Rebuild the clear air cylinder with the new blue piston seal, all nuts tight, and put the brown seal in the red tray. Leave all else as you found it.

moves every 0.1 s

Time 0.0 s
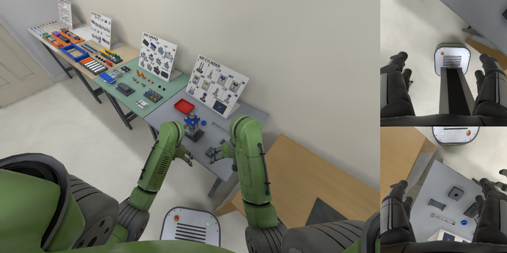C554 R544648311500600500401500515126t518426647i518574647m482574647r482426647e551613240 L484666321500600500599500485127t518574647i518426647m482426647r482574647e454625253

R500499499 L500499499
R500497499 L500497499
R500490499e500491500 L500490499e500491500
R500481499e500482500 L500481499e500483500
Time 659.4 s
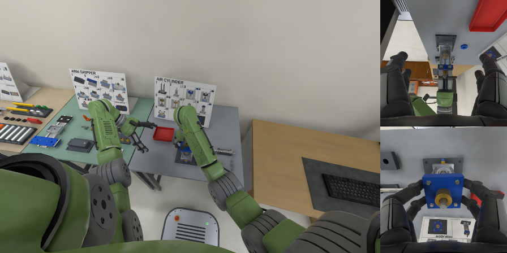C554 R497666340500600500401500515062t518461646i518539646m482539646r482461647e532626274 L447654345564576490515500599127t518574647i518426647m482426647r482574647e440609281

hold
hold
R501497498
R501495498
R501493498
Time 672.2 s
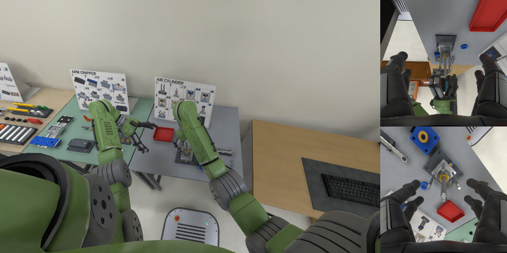C554 R497661340500600500420500440084t518450646i518550647m482550646r482450647e532618274 L447655345564576490515500599127t518574647i518426647m482426647r482574647e440610282

hold
hold
hold
R501500499t500505500i500497500m500497500r500503500
R501502499t500510500i500492500m500491500r500509500
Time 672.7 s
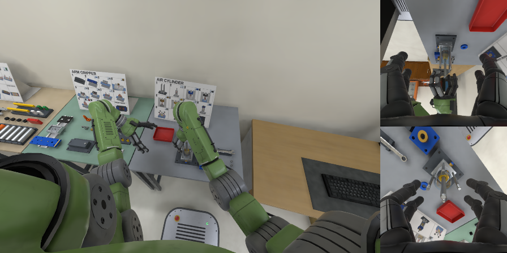C554 R497661340500600500420500440083t518451646i518550647m482550646r482450647e532619274 L447655345564576490515500599127t518574647i518426647m482426647r482574647e440610282

R501505499t500513500i500488500m500488500r500512500
R501506498t500509500i500488500m500488500r500512500
R501506498t500504500i500490500m500495500r500505500
R501506499t500504500i500495500m500495500r500505500
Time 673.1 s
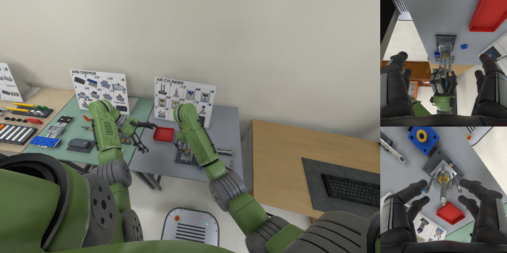C554 R497664340500600500420500440057t518463647i518537647m482537647r482463647e532620274 L447655345564576490515500599127t518574647i518426647m482426647r482574647e440610282

R501505499i500495500m500495500r500505500
R501504499t500516497i500478495m500476495r500524495
Rt500501500i500498500m500498500r500502500
hold
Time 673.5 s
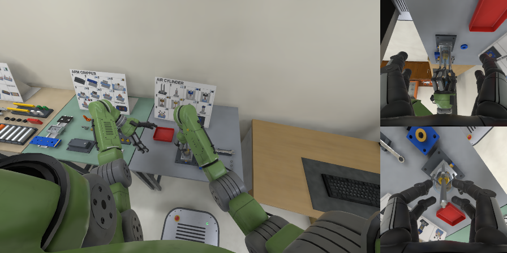C554 R497666340500600500420500440038t518471646i518525645m482526645r482474645e532621274 L447655345564576490515500599127t518574647i518426647m482426647r482574647e440610282

Ri500510502m500510502r500490502
hold
R501500498
R501502499
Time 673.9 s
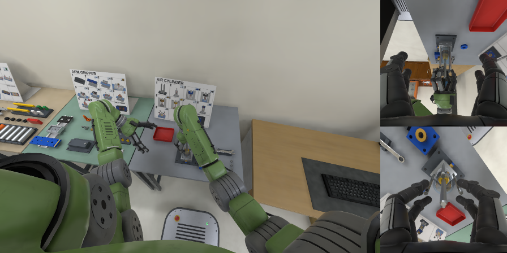C554 R497666340500600500420500440049t518467646i518532647m482533646r482467646e532621273 L447655345564576490515500599127t518574647i518426647m482426647r482574647e440610282

R500504499
R500507499
R500510498
R501511499
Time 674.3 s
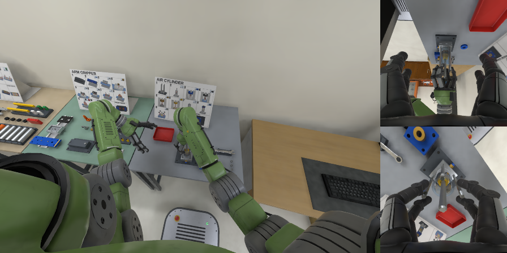C554 R497669340500600500420500440050t518467646i518533647m482533646r482467646e532622273 L447655345564576490515500599127t518574647i518426647m482426647r482574647e440610282

R501511499
R501511499
R501511498
R501508499
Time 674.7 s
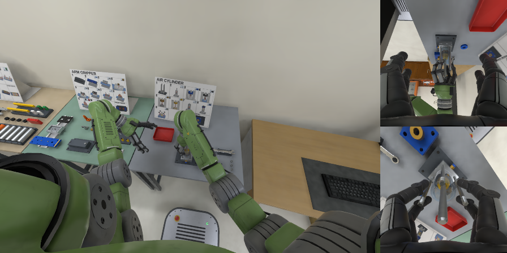C554 R497674340500600500420500440050t518467646i518533647m482533646r482467646e532624273 L447655345564576490515500599127t518574647i518426647m482426647r482574647e440610282

R501506499
R501503499
hold
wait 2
Rt500505500i500494500m500495500r500505500
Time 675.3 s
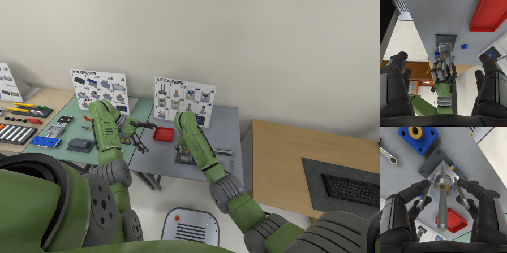C554 R497676340500600500420500440050t518467646i518533647m482533646r482467646e532625273 L447655345564576490515500599127t518574647i518426647m482426647r482574647e440610282

Rt500511500i500489500m500489500r500511500
Rt500512500i500488500m500488500r500512500
Rt500504499i500494499m500495499r500506499
Rt500511496i500482494m500483494r500518494
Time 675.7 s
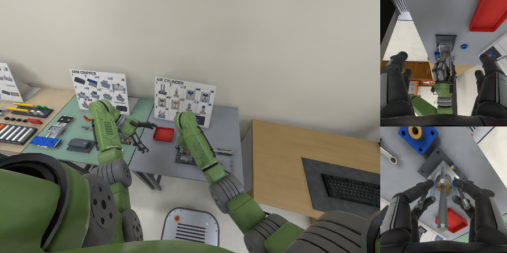C554 R497675340500600500420500440033t518476647i518524647m482525647r482475647e532625273 L447655345564576490515500599127t518574647i518426647m482426647r482574647e440610282

Rt500522491i500468485m500469486r500531486
R501499499t500524490i500465483m500466484r500535484
Rt500518493i500473489m500475490r500527489
Ri500474489
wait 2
R501498499
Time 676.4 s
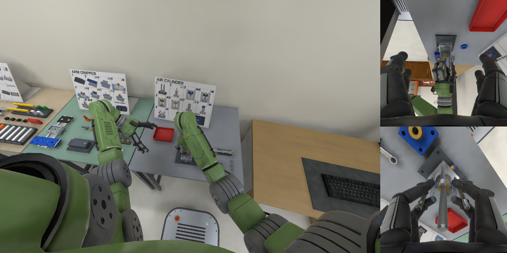C554 R497676340500600500420500440029t519478646i518522646m482522645r482477646e533625273 L447655345564576490515500599127t518574647i518426647m482426647r482574647e440610282

R501497499
R501496499
R501496499
R501496499
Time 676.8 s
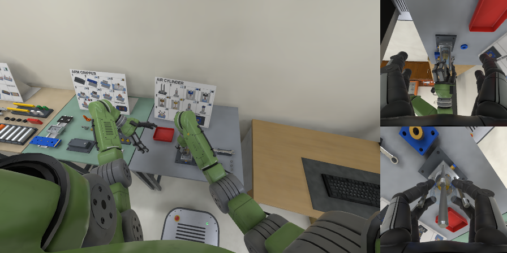C554 R497674340500600500420500440029t519478646i518522646m482522645r482477646e532625273 L447655345564576490515500599127t518574647i518426647m482426647r482574647e440610282

R501496499
R501496499
R501496499t499519493i500472488m500473489r500528488
Rt499521491i500468485m500470486r500532485
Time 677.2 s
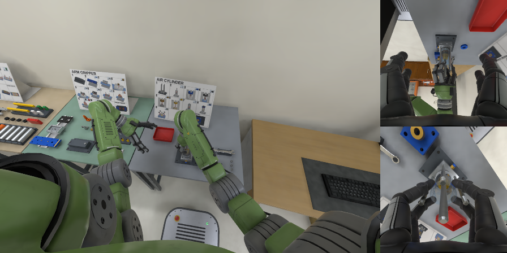C554 R497673340500600500420500440029t519478646i518522646m482522645r482477646e532624273 L447655345564576490515500599127t518574647i518426647m482426647r482574647e440610282

Rt499524490i500465483m500466484r500535483
Rt499525488i500463481m500465482r500537481
hold
hold
R501497498
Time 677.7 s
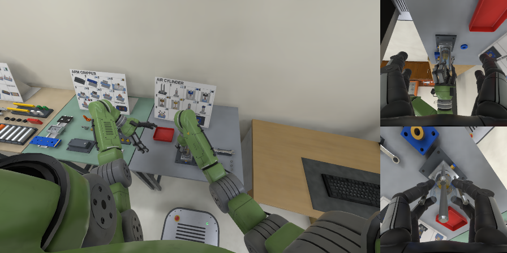C554 R497673340500600500420500440028t519478645i518522646m482522645r482478645e532624273 L447655345564576490515500599127t518574647i518426647m482426647r482574647e440610282

R501495498
R501494499
R501493499
R501492499
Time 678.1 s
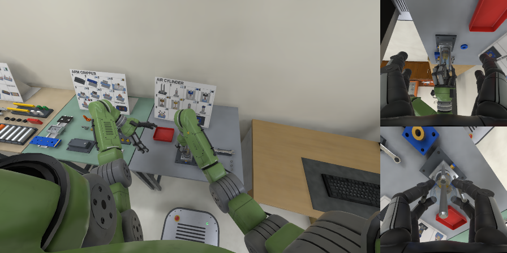C554 R497671340500600500420500440028t519478645i518522646m482522645r482478645e532623273 L447655345564576490515500599127t518574647i518426647m482426647r482574647e440610282

R500492499
R500491499
R500490499
R501490498
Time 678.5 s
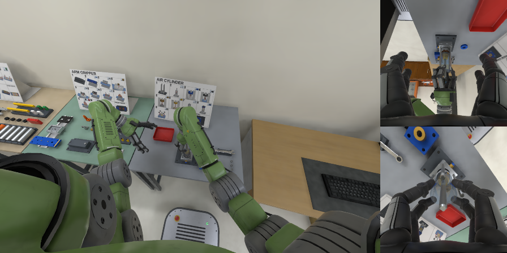C554 R497668340500600500420500440028t519478645i518522646m482522645r482478645e532622273 L447655345564576490515500599127t518574647i518426647m482426647r482574647e440610282

R501489498
R500487499
R500486499
R501486499
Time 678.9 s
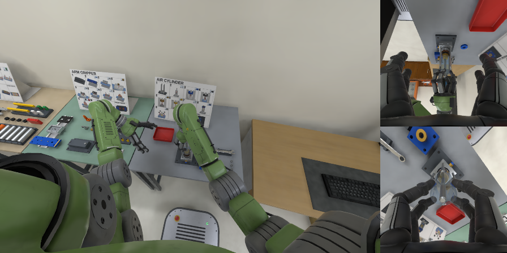C554 R497663340500600500420500440028t519478645i518522646m482522645r482478645e532620274 L447655345564576490515500599127t518574647i518426647m482426647r482574647e440610282

R501487499
R501484499
R501480499
R502478499
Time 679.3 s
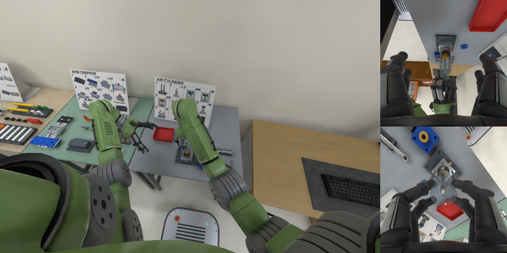C554 R497656340500600500420500440028t519478645i518522646m482522645r482478645e531616274 L447655345564576490515500599127t518574647i518426647m482426647r482574647e440610282

R502477499
R501477499
R500477499
R500477499
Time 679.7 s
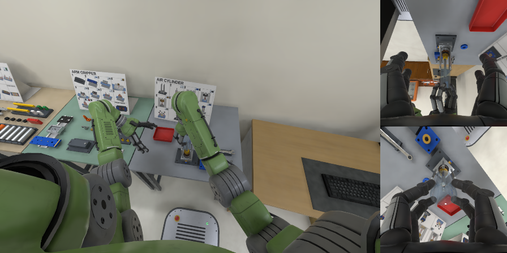C554 R497647340500600500420500440028t519478645i518522646m482522645r482478645e531610276 L447655345564576490515500599127t518574647i518426647m482426647r482574647e440610282

R501477499t499524490i501463481m501464483r501536482
R501477498i501463481m501464483r501536482
R501478498i501463481m501464483r501536482
R501478498i501463481m501465483r501537482
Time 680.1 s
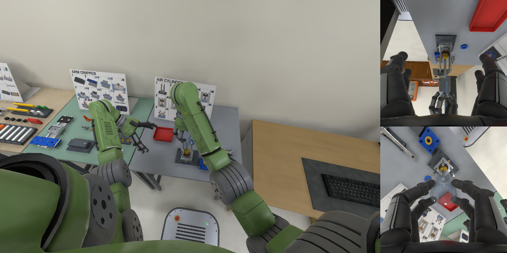C554 R497638340500600500420500440028t519478645i518522646m482522645r482478645e531603276 L447655345564576490515500599127t518574647i518426647m482426647r482574647e440610282

R501479499i501463480m501465482r501537481
R501482499i501463480m501465482r501537481
R501487499i501463480m501465482r501536481
Ri501463481m501465482r501536481e501479498
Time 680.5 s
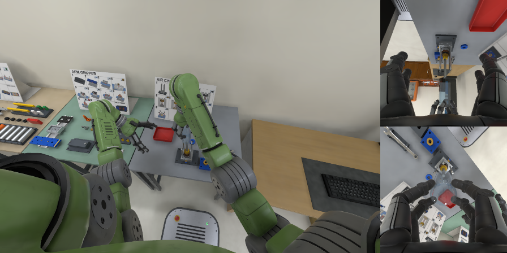C554 R497632340500600500420500440028t519478645i518522646m482522645r482478645e530597276 L447655345564576490515500599127t518574647i518426647m482426647r482574647e440610282

Ri501463481m501465482r501537481
R501499499i501463481m501465482r501536481
Ri501463481m501465482r501536481
R500499498i501463481m501465482r501536481
R498499496i502463481m502465483r502536482
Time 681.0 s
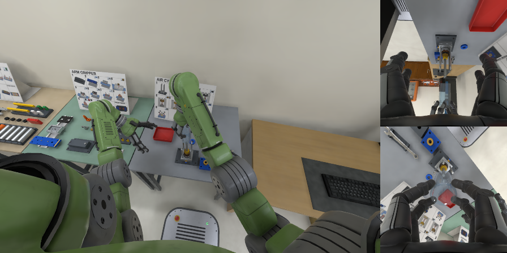C554 R497631340500600500420500440028t519478645i518522646m482522645r482478645e530596276 L447655345564576490515500599127t518574647i518426647m482426647r482574647e440610282

R495500494i502463481m502465483r502536482
R489501491i502463481m502465482r502536481e496498497
R483502487i502463481m502465482r502536481e494496495
R479505484i502463481m502465483r502536482e493500494
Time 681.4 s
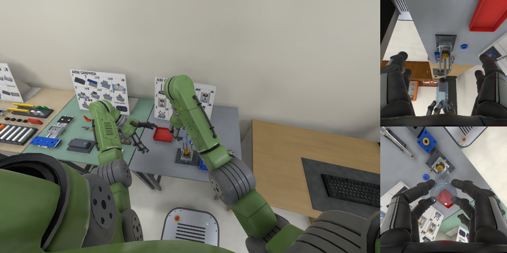C554 R492632337500600500420500440028t519478645i518522646m482522645r482478645e529596275 L447656345564576490515500599127t518574647i518426647m482426647r482574647e440611282

R476510483i502463481m502465483r502536482e492505493
R477515483i502463481m502465483r502536482e492507494
R478518484i502463481m502465482r502536481e493508494
R479521485i502463481m502465482r502536481e493510494
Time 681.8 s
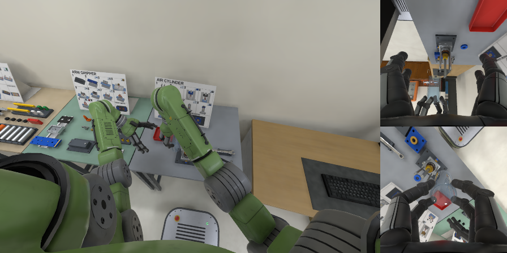C554 R482638331501600500420501440028t519478645i518522646m482522645r482478645e526598272 L447656345564576490515500599127t518574647i518426647m482426647r482574647e440610282

R480522485i502463481m502465483r502536482
R481523485i502463481m502465483r502536482
R482523486i502463481m502465483r502536482
R485525489i502463481m502465482r502536481
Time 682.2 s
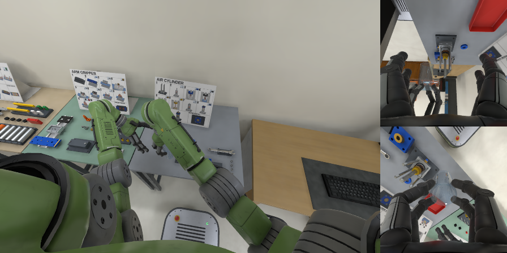C554 R474647326501600500420501440028t519478645i518522646m482522645r482478645e523604269 L447655345564576490515500599127t518574647i518426647m482426647r482574647e440610282

R489527492500500501500i502463481m502465482r502536481
R494530495i502463481m502465483r502536482
R498532497i502463481m502465483r502536482
R500533498i502463481m502465483r502536482
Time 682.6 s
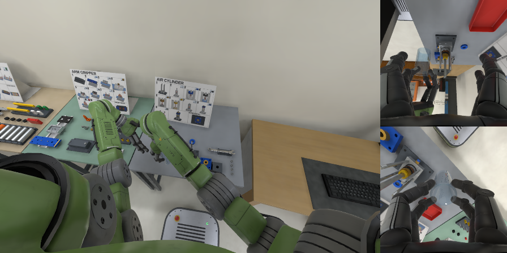C554 R470660324500600500420500440028t519478645i518522646m482522645r482478645e522611268 L448655345564576490515500599127t518574647i518426647m482426647r482574647e440610282

R500533499i502463481m502465483r502536482
R500533499i502463481m502465483r502536482
R501532499i502463481m502465483r502536482
R502529498i502463481m502465483r502536482
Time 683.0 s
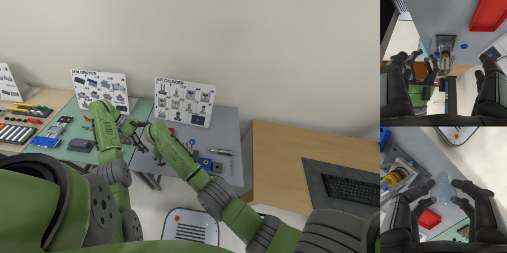C554 R470674324500600499420500440028t519478645i518522646m482522645r482478645e522618268 L448655345564576490515500599127t518574647i518426647m482426647r482574647e440610282

R502525499i502463481m502465483r502536482
R501517499i502463481m502465483r502536482
R501510499i502463481m502465483r502536482
R501504499i502463481m502465483r502536482
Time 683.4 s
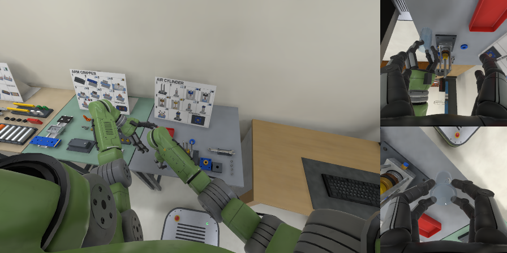C554 R470682324500600500420500440028t519478645i518522646m482522645r482478645e523621267 L448655345564576490515500599127t518574647i518426647m482426647r482574647e440610282

Ri502463481m502465483r502536482
Ri502463481m502465483r502536482
Ri502463481m502465483r502536482
Ri502463481m503465483r502536482
R501501499i503463481m503465483r503536482
R501502499i503463481m503465483r503536482
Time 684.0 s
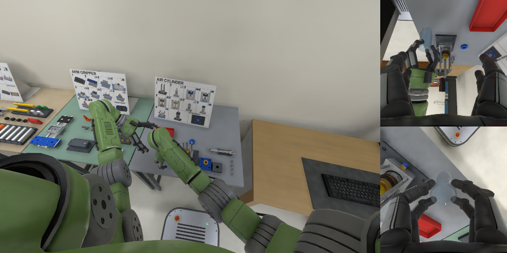C554 R470683324500600500420500440028t519478645i518522646m482522645r482478645e523621267 L448655345564576490515500599127t518574647i518426647m482426647r482574647e440610282

R501503499i503463481m503465483r503536482
R501502499i503463481m503465483r503536482
R501502499t498524490i503463481m503465483r503536482
R501501499i503463481m503465483r503536482
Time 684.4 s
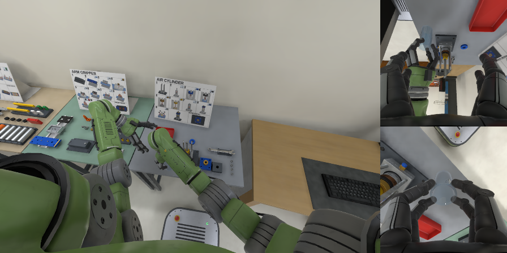C554 R470684324500600500420500440028t519478645i518522646m482522645r482478645e523622267 L448655345564576490515500599127t518574647i518426647m482426647r482574647e440610282

Ri503463481m503465483r503536482
R501500499i503463481m503464482r503536482
Ri503463481m503464482r503536482
Ri503463480m503465482r503536481
Ri503463480m503465482r503536481
Ri503463481m503465483r503536482
Rt499519493i502471487m502472488r502529488
Rt500506498i501489497m501490497r501510497
Rt500499500i500501500m500501500r500499500
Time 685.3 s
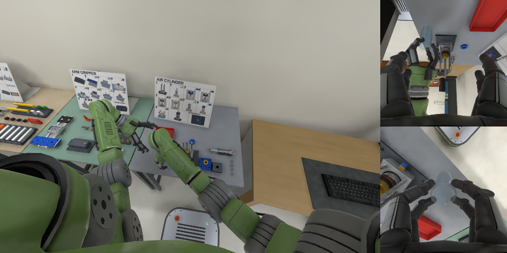C554 R470685324500600500420500440028t519477646i518522646m482522645r482477646e523622267 L448655345564576490515500599127t518574647i518426647m482426647r482574647e440610282

Rt500499500i500501500
Rt500499500i500502500m500502500r500499500
Rt500498500i500501500m500502500r500499500
Rt499494500i500506500m500506500r500495500
Rt499486500i500514500m500513500r500487500
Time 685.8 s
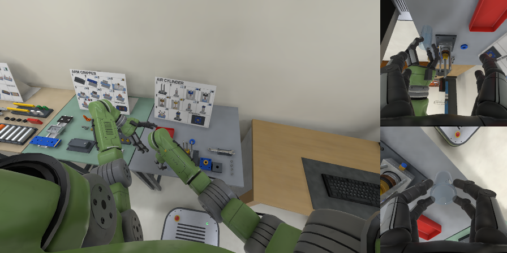C554 R470685324500600500420500440036t519473646i518526646m482526646r482474646e523622267 L448655345564576490515500599127t518574647i518426647m482426647r482574647e440610282

Rt499486500i500516500m500515500r500484500
Ri500511500m500511500r500489500
hold
Rt500499501m500502501
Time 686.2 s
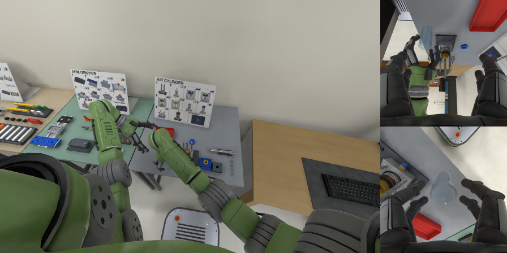C554 R470685324500600500420500440065t518460647i518540646m482541647r482460646e523622267 L448655345564576490515500599127t518574647i518426647m482426647r482574647e440610282

hold
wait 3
R501495499
R501490499
R501482499
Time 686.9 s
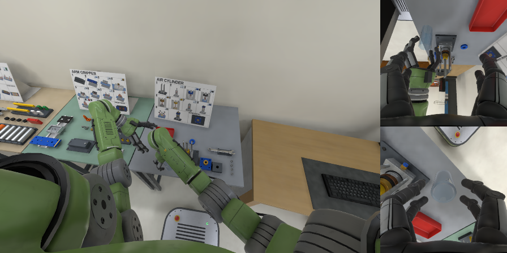C554 R470682324500600500420500440065t518460647i518540646m482541647r482460646e523622267 L448655345564576490515500599127t518574647i518426647m482426647r482574647e440610282

R502474498
R506467496500499500500
R510467494500497500500
R508477495
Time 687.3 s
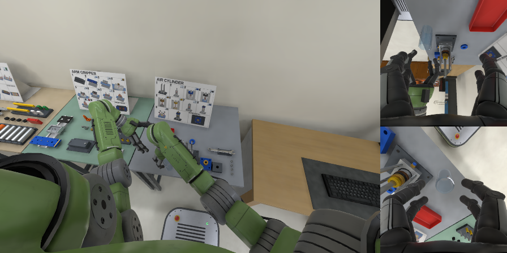C554 R473670323499600501421500438065t518460647i518540646m482541647r482460646e525618266 L448655345564576490515500599127t518574647i518426647m482426647r482574647e440610282

hold
hold
hold
hold
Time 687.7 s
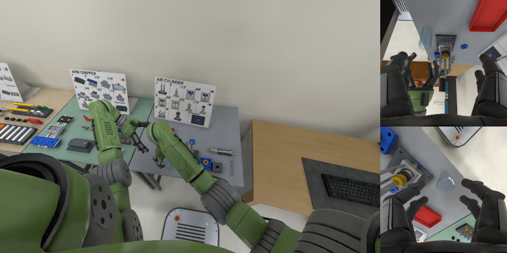C554 R473669322500600500421500438065t518460647i518540646m482541647r482460646e525618266 L447655345564576490515500599127t518574647i518426647m482426647r482574647e440610282

hold
R510486495500497500500t500494500i500506501m500505500r500494501
R519472491500494500500t500489500i500511501m500511500r500489501
R524466488500493500500t500484500i500516500m500516500r500484500
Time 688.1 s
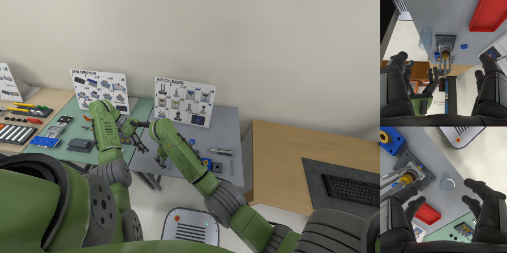C554 R476663321499600500424500435075t518454647i518545647m482545647r482455647e527616264 L448655345564576490515500599127t518574647i518426647m482426647r482574647e440610281

R525468488500492500500t500483500i500517500m500518500r500483500
R527472490500491500500t500483499i500518499m500518499r500482499
R531477492501490501500
R535484494501488502500t500494500
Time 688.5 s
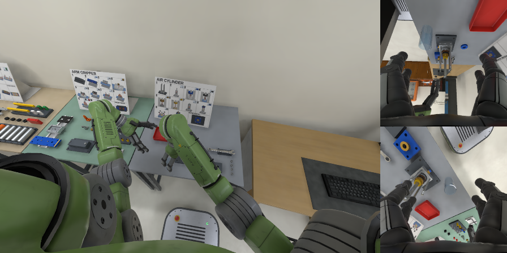C554 R487652317498600501432499426116t518434646i518566647m482566647r482434647e534612258 L447655345564576490515500599127t518574647i518426647m482426647r482574647e440610282

R539490497502486503500i500502500m500502500r500498500
R541494498502485504500e522507484 Le500499500
R542496499503484505500e521510483 Le500498500
R543497499503484505500
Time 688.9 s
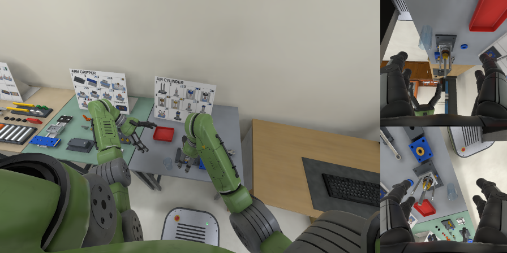C554 R505648317489599504452499412120t518432647i518568647m482568647r482432646e544613251 L447654346564576490515500599127t518574647i518426647m482426647r482574647e440609282

R542498501503485505500
R540502504503486505500
R538506509503488506500
R535510514503490507500
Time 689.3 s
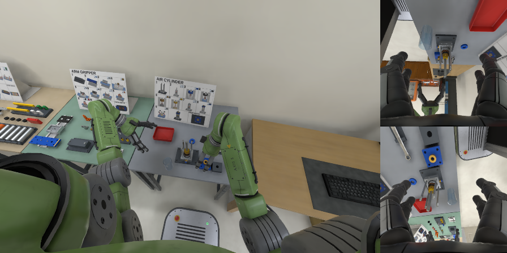C554 R519649319481598506468499405120t518432647i518568647m482568647r482432646e549614245 L447654346564576490515500599127t518574647i518426647m482426647r482574647e440609282

R532514519503492508500
R530517522503493509500
R530517523503493509500
R527515520502494508500
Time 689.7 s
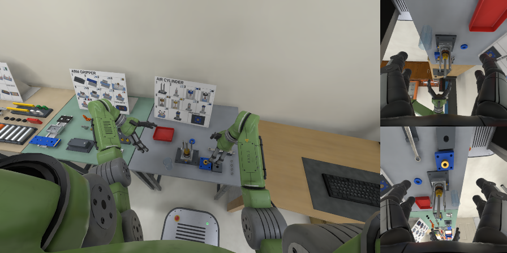C554 R532656329466594506481499402120t518432647i518568647m482568647r482432646e552617249 L447654346564576490515500599127t518574647i518426647m482426647r482574647e440609282

R523513517502495507500
R516509512502497505500
R511505507502498503500
R505502502
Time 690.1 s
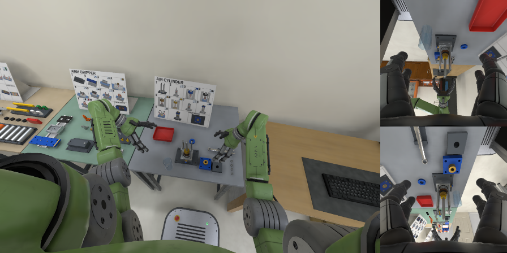C554 R538659333460591506485500401120t518432647i518568647m482568647r482432646e554618255 L447654345564576490515500599127t518574647i518426647m482426647r482574647e440609282

hold
hold
hold
L500499500502501502500t500497500i500503500m500503500r500497500
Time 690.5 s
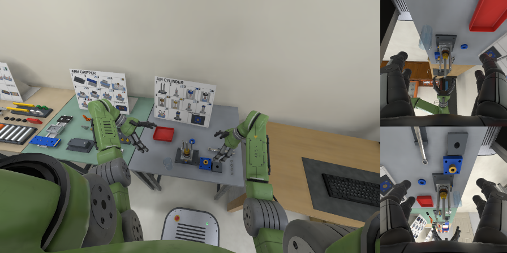C554 R538660334460591506485500401120t518432647i518568647m482568647r482432646e554618255 L447654345564576490515500599127t518574647i518426647m482426647r482574647e440609282

L500499501504502505500t500492500i500509500m500509500r500491500
R501499499 L501499502506503508500t500488500i500512500m500512500r500488500e506501495
L501498504508503511500t500489500i500511500m500511500r500489500e508501494
L500498505509504513500t500492500i500511500m500511500r500489500
